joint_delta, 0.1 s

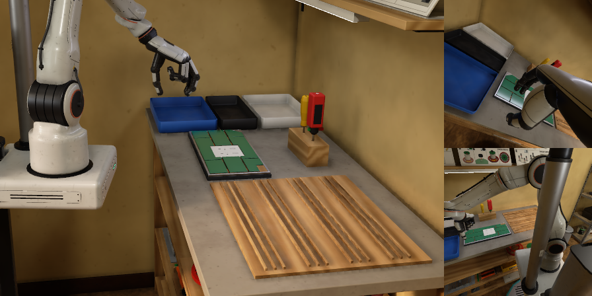R joints -74 14 107 -62 62 78, 332 517 184, 2 1 -100, 99 10 2, 70, tips 21 21 177, 33 112 178, 9 113 178, -14 57 94, -30 55 85. Torso joints 554. Base. Camera 444 -1566 726, 3 94 -34, 100 -2 3

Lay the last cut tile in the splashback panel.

R490494504506511494499t500500500i500500500r500500500l500500500 B500500500
